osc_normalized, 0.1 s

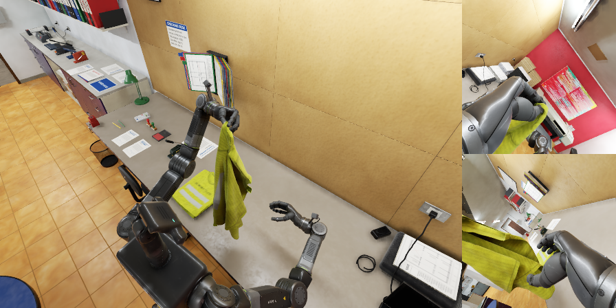R 513 -134 345, -61 80 -2, 80 61 -1, 62, tips 15 8 125, 21 85 125, 4 85 125, -13 86 122, -27 84 111. L 426 39 846, -81 -59 1, -59 81 0, 0, tips 12 -43 124, 22 -50 126, 3 -51 126, -12 -47 122, -27 -49 109. Base. Camera -106 -433 1359, 55 49 -68, 62 -78 -6

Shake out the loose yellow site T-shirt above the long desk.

[-0.012, 0.033, -0.001, 0.014, 0.007, 0.063, -0.30, 0.000, 0.000, 0.000, 0.000, 0.000, 0.000, 0.000, 0.000, 0.000, 0.000, 0.000, 0.000, 0.000, 0.000, 0.000, -0.023, 0.005, -0.004, 0.013, -0.003, -0.017, 1.00, 0.000, 0.000, 0.000, 0.000, 0.000, 0.000, 0.000, 0.000, 0.000, 0.000, 0.000, 0.000, 0.000, 0.000, 0.000, 0.000, 0.000, 0.000]
